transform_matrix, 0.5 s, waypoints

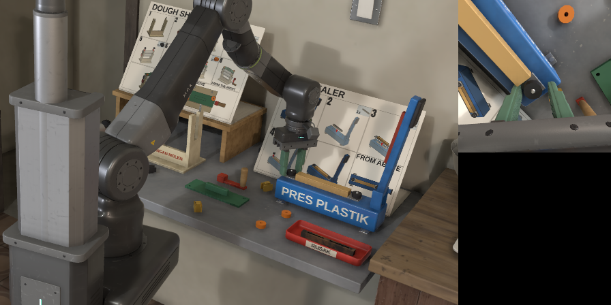R 570 -287 82, 0 1 -100, -69 73 1, 37. Base. Camera -1113 -568 866, 88 24 -40, 30 -95 10
matrix: -0.727 -0.687 -0.003 0.570 -0.687 0.727 0.007 -0.287 -0.002 0.007 -1.000 0.082; gripper: 0.037
base: 0.000 0.000 0.000

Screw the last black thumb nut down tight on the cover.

matrix: -0.350 -0.937 0.003 0.571 -0.937 0.350 0.005 -0.290 -0.006 -0.001 -1.000 0.083; gripper: 0.032
